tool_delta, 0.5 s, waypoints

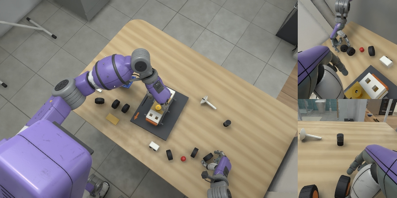R 272 1031 103, -29 86 41, 82 0 57, 38, tips 15 11 125, 15 83 126, 6 43 74, -10 40 66. L 37 893 307, -2 100 -3, -73 1 68, 37, tips 15 -11 125, 16 -83 125, 7 -43 74, -10 -41 66. Base. Camera 1058, 0 94 34, 100 0 0

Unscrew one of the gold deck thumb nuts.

R501500500500500500501t500500500i500500500m500500500r500500500 L495493520499497504500t500501500i500499500m500500500r500500500 B500500500
